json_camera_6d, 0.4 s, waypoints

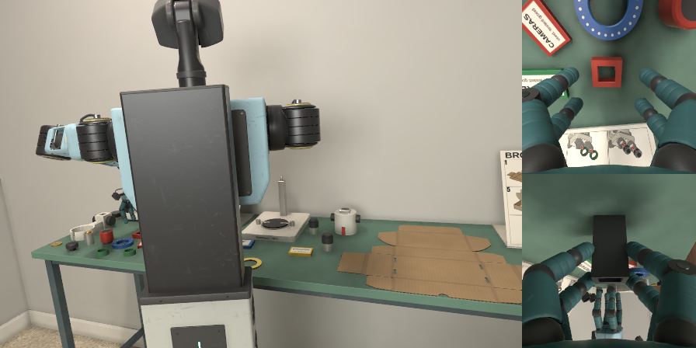R -286 203 1222, -40 72 57, -67 20 -72, 29, tips 19 -22 130, 19 24 131, -19 24 131, -19 -22 130. L -465 172 1381, 7 98 20, -88 -3 47, 60, tips 19 38 131, 19 -38 131, -19 -38 131, -19 38 131. Base. Camera 1262, -7 -98 -20
{"right": {"position": [-0.286, 0.203, 1.222], "rotation": [0.627, 0.668, -0.400, -0.667, 0.195, -0.719], "gripper": 0.029, "thumb": [0.019, -0.022, 0.130], "index": [0.019, 0.024, 0.131], "middle": [-0.019, 0.024, 0.131], "ring": [-0.019, -0.022, 0.130]}, "left": {"position": [-0.465, 0.172, 1.381], "rotation": [-0.461, 0.211, -0.862, -0.885, -0.031, 0.465], "gripper": 0.060, "thumb": [0.019, 0.038, 0.131], "index": [0.019, -0.038, 0.131], "middle": [-0.019, -0.038, 0.131], "ring": [-0.019, 0.038, 0.131]}, "base": [0.000, 0.000, 0.000]}

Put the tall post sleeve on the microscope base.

{"right": {"position": [-0.287, 0.190, 1.219], "rotation": [0.627, 0.668, -0.400, -0.667, 0.196, -0.719], "gripper": 0.014, "thumb": [0.019, -0.010, 0.127], "index": [0.019, 0.003, 0.124], "middle": [-0.019, 0.004, 0.124], "ring": [-0.019, -0.004, 0.124]}, "left": {"position": [-0.465, 0.172, 1.381], "rotation": [-0.461, 0.210, -0.862, -0.885, -0.032, 0.465], "gripper": 0.060, "thumb": [0.019, 0.038, 0.131], "index": [0.019, -0.038, 0.131], "middle": [-0.019, -0.038, 0.131], "ring": [-0.019, 0.038, 0.131]}, "base": [0.000, 0.000, 0.000]}
